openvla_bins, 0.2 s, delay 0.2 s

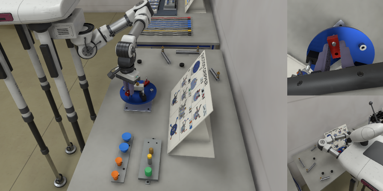R -69 -21 1132, 5 77 64, -79 -36 50, 20. Base. Camera 820, -5 -77 -63

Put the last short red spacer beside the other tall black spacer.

128 131 131 128 128 128 0 128 128 128
